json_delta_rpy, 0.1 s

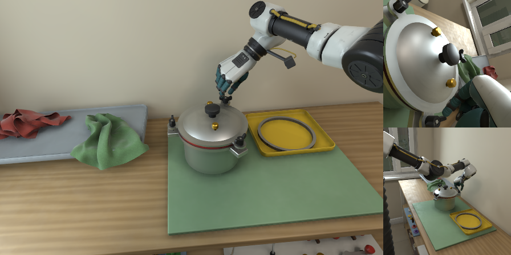R 510 -541 950, 36 -13 -93, 35 94 1, 9, tips 15 29 124, 15 64 126, 7 43 74, -10 40 66, -21 39 59. Base. Camera 233 46 1321, 46 -63 -62, -83 -56 -5

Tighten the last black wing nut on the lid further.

{"arm": {"position": {"x": -0.7, "y": -0.3, "z": -5.4}, "rotation": {"roll": 0.0, "pitch": -0.1, "yaw": -0.2}, "grip": 0.09}}
